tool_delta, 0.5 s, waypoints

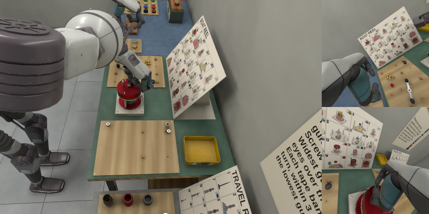R -41 622 593, 0 100 0, 80 0 -60, 2, tips 24 41 133, 27 73 134, 9 55 91. L -102 540 902, 0 100 0, -100 0 -7, 13, tips 24 -35 134, 26 -81 135, 9 -54 93. Base. Camera 728, 6 78 62, 100 -8 0

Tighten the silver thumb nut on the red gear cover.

R500499500500501545498t503517492i503485493m500500492 L500500500500500500501t500501500i500499500m500500499
